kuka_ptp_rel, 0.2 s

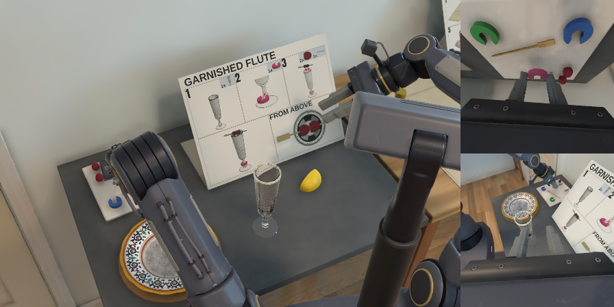R joints 7 11 17 92 32 70 95, 442 -63 326, 7 82 -57, 100 -9 0, 31. L joints 7 33 -17 94 0 10 -15, 605 399 58, 61 11 -79, -17 98 0, 33. Torso joints 455. Base. Camera -421 273 1150, 68 -10 -72, -17 -99 -2

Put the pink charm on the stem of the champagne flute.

L: PTP_REL {A1 5.66, A2 -5.31, A3 9.07, A4 3.82, A5 -1.70, A6 5.96, A7 -8.88}
L: GRIP(28.4)
